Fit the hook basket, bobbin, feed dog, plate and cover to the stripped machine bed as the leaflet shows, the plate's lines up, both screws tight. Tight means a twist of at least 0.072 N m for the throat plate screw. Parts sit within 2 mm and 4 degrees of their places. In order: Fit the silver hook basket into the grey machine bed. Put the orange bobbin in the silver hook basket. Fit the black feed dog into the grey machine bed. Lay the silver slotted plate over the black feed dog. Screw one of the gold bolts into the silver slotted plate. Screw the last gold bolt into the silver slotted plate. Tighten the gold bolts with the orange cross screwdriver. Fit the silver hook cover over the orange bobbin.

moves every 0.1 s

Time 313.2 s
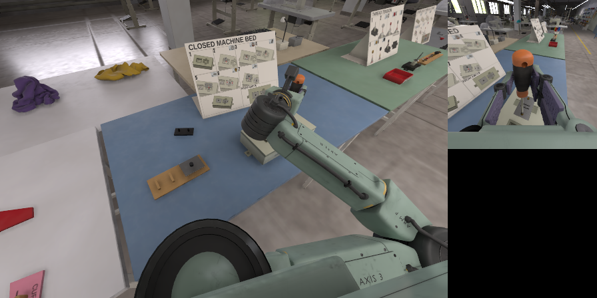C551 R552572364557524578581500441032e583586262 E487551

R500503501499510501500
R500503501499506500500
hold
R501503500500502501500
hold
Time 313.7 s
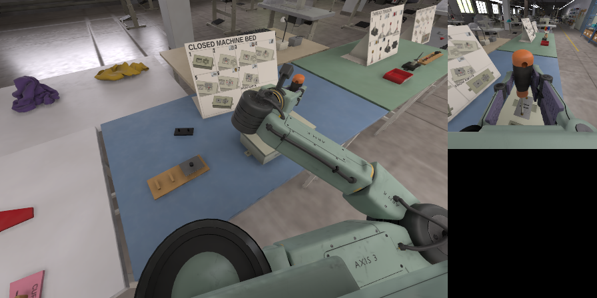C551 R551572364564524573575500434032e582583268 E487551

hold
R501497501
R500490501499501501500
R494480500499501501500e498478509
R484472499499501501500e496457512
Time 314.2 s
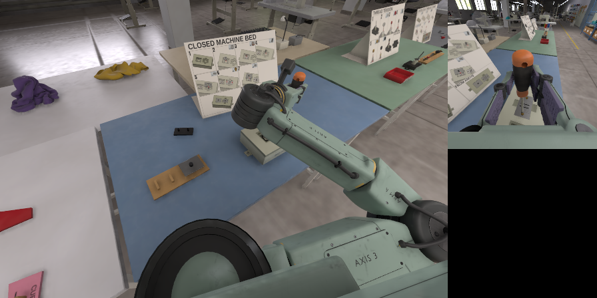C551 R551568364564526572575500434032e582579269 E487551

R468484499495500504500e490445519
R456499503492500506500e482442527
R447504503490500507500e474438532
R445504502490500507500e470444532
R444504501490499508500e466453532
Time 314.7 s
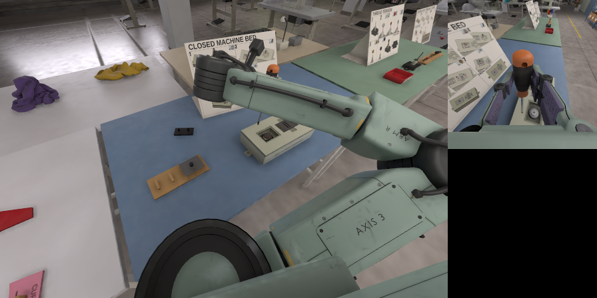C551 R528565365561541567575498433032e571549284 E487551

R444505502490499508500e464464533
R446505503490500508500e465479537
R445506504490499508500e464491541
R445508506489499509500e464498541
R446510507489499509500e464502538
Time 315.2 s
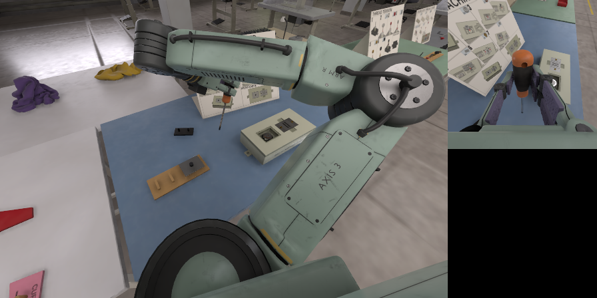C551 R498568367553562558575497434032e552538304 E487551

R447512509488499510500e464506536
R448515511487499511500e464510534
R449519514486499512500e465511530
R449521516486499512500e466503522
R452522517486498513500e468506520
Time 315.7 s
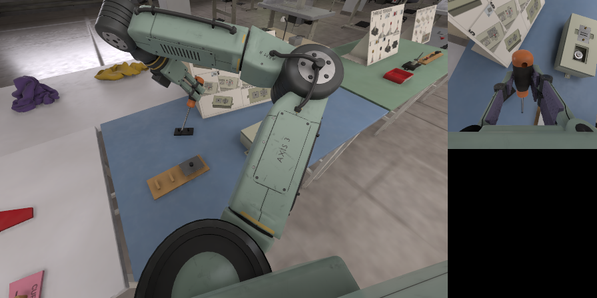C551 R470577373538583540576495436032e532541321 E487551

R454523518485498514500e469516522
R455526520485498514500e469524523
R455527522485498514500e467527522
R459530523485499514500e468527519
R466532526485499514500e471520513
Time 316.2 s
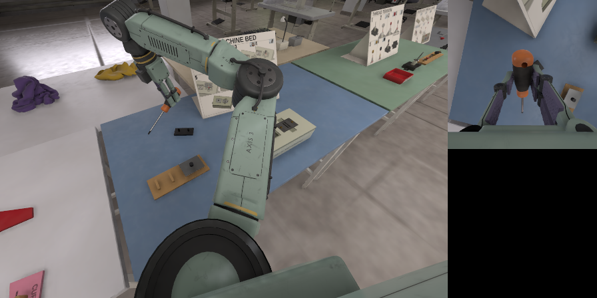C551 R446591384515598513579496439032e513553333 E487551

R475536530486499514500e475523511
R483538532487499513500e476527510
R490538531489499511500
R495536530491499510500
R498531524494499508500
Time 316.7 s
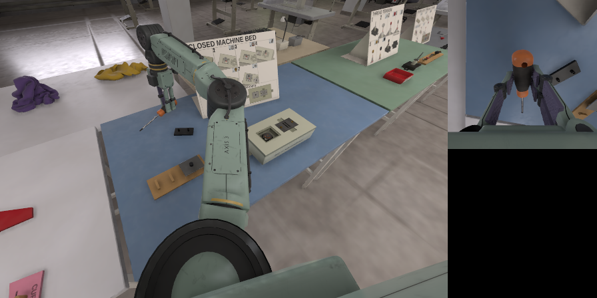C551 R437610399494599488580498441032e498566338 E487551

R501526518496500505500
R503520511
R503514506500500501500
R502509502
R501505501
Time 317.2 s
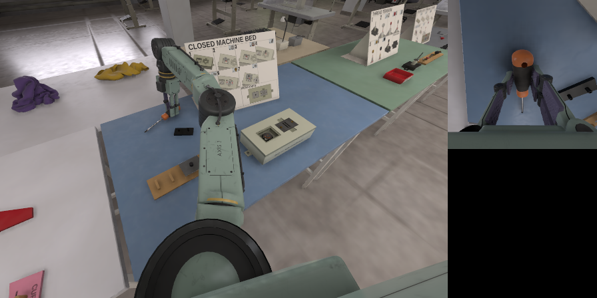C551 R437620404489598484581500441032e493572339 E487551

hold
hold
R500501500500500500518
hold
hold
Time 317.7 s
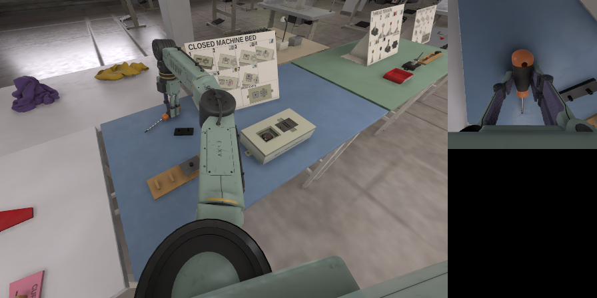C551 R437620404488598484581500441036e493572339 E487551

hold
R501500500
hold
R500498500
R499493499
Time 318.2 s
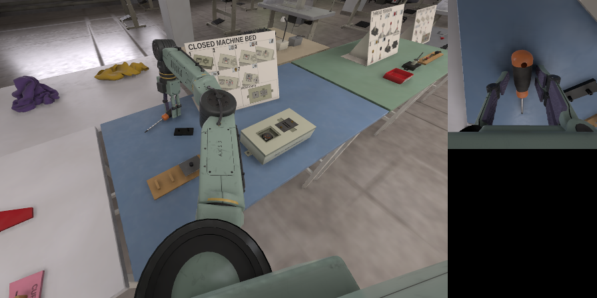C551 R437620404488598484581500441051e493572339 E487551

R498486497
R497480494
R498476489e509485498
R500473480
R502471474
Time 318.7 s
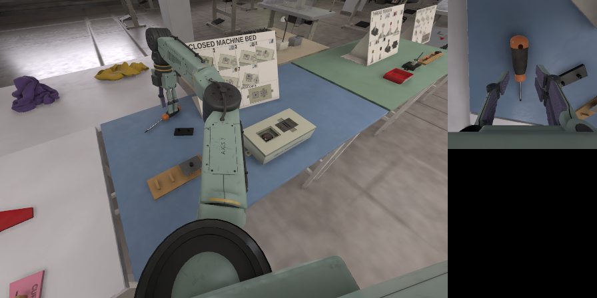C551 R436610399488598485581500441051e498567338 E487551

R502469470
R503475474501502500500
R504487482503506500500
R507495486507511500500e532494493
R510497484510516501500e541493489
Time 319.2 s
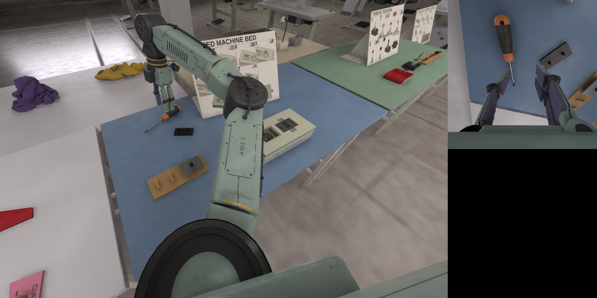C551 R438600388488599490577503436051e513562335 E487551

R513496478514522503500e550493484
R516495472517528506500e557492477
R519494467518532509500
R520494464518534512500
R521495461514536514500
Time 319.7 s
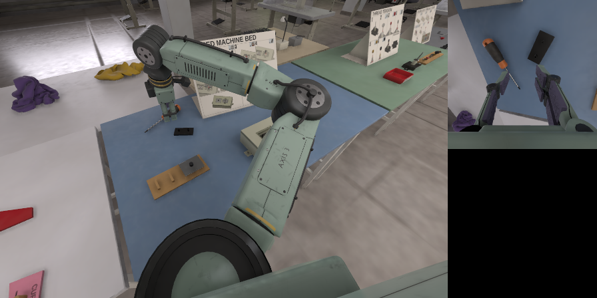C551 R447597372482593532530536412050e541558322 E487551

R523498457506537515500e538494470
R525501455497538514500e528494475
R525505455488537512500e519496481
R524507457481537509500e513495486
R523509458476536505500e506493491
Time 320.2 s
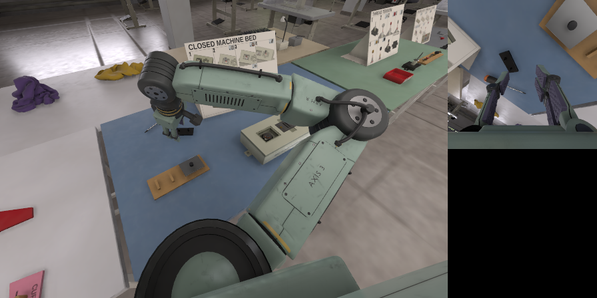C551 R460598348487592536459528413051e556555309 E487551

R520509461475532501500e501492495
R518509465477530498500
R516510471480525497500
R512514478485519497500
R507517486490513498500
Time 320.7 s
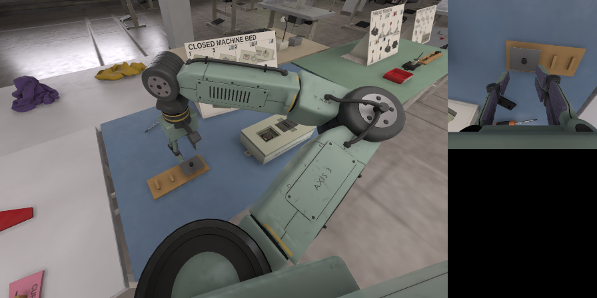C551 R469604331498600505421502439050e557552307 E487551

R503515493494506498500
R501511498497502499500
R501507500
R500504500
hold
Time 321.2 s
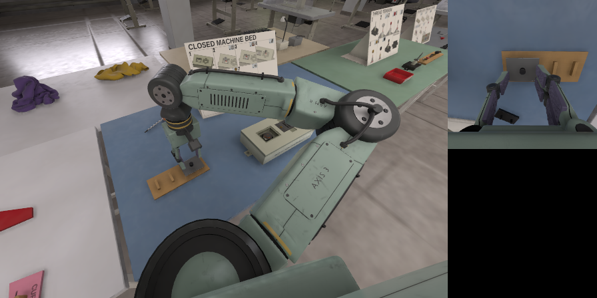C551 R470609329500600500417500444051e558554308 E487551

R500500500
hold
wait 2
R500506501501500500482
R500512501e501502500
R500515501e500503501
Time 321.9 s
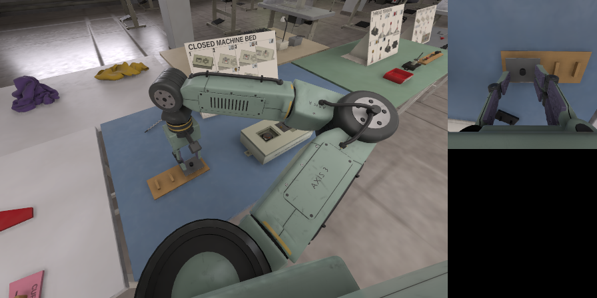C551 R470612329500600500417500444043e558555308 E487551

R500513501e501504501
R500510500
R500506500
hold
hold
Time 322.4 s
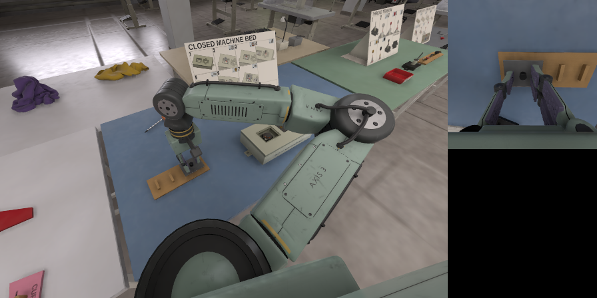C551 R470617330500600501417500444033e558557308 E487551

hold
R500500500500500500468
hold
hold
hold
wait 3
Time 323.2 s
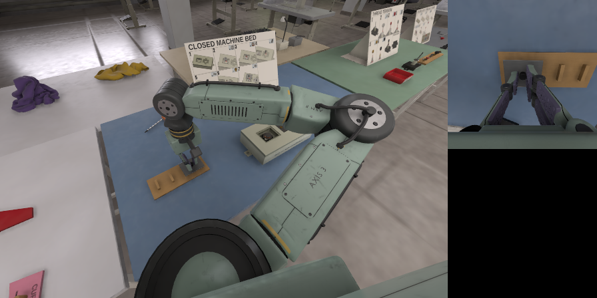C551 R470617330500600501417500444013e558557308 E487551

hold
hold
hold
R500497500
R500490500
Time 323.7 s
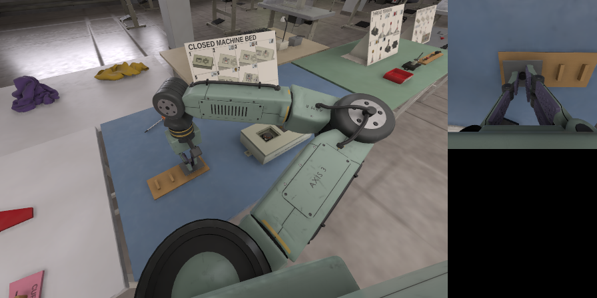C551 R470616329500600500417500444012e558557308 E487551

R502481501
R505473502
R515470506
R529473513e516495479
R542480518e521501473
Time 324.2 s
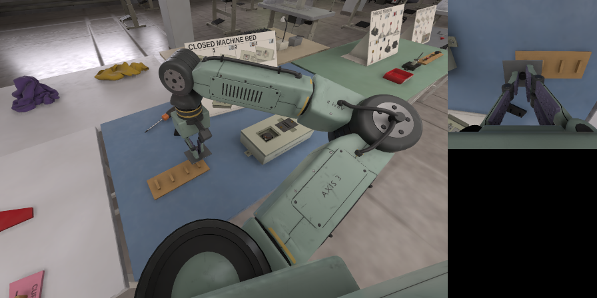C551 R477603332500600501417500444012e562553302 E487551

R549488521500501500500e523507471
R551492523e521510473
R552493523500501499500e517507475
R552494522e512492472
R552494522500501499500e510490474
